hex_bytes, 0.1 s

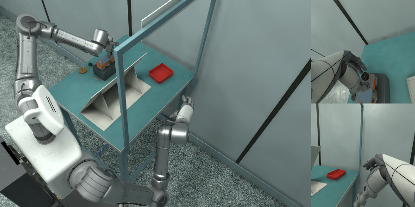R 165 1055 770, -21 70 68, 62 -45 65, 104, tips 9 -10 133, 25 112 135, 7 113 135, -11 113 131. L -232 1085 1197, 0 100 0, -4 0 -100, 36, tips 14 -24 134, 26 -77 136, 7 -76 136, -11 -44 72. Base. Camera 1220, 4 80 60, 100 -5 0

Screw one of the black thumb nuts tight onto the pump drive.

800800800800800800000800800800800800800800800800800800800800800800800800800C0D800800800800812800800812800800800800800800800
